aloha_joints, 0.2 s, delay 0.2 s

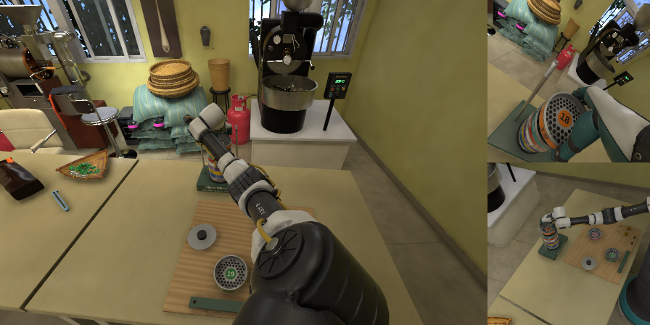R joints 41 44 54 4 -72 44, 488 -706 243, 2 -6 -100, 39 -92 7, 96, tips 15 -13 121, 21 110 121, 4 106 125, -13 103 122, -28 101 104. Torso joints 453. Base. Head -62 38. Camera 32 -83 747, 37 -69 -63, -88 -47 0
[0.715, 0.768, 0.947, 0.078, -1.255, 0.766, 1.00, 0.015, -0.013, 0.121, 0.021, 0.110, 0.121, 0.004, 0.106, 0.125, -0.013, 0.103, 0.122, -0.028, 0.101, 0.104, 0.453, 0.000, 0.000, 0.000, -1.078, 0.671]

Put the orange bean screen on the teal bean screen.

[0.719, 0.755, 0.904, 0.071, -1.212, 0.772, 0.95, 0.014, -0.006, 0.122, 0.020, 0.101, 0.124, 0.005, 0.098, 0.126, -0.013, 0.102, 0.122, -0.028, 0.102, 0.104, 0.453, 0.000, 0.000, 0.000, -1.076, 0.670]
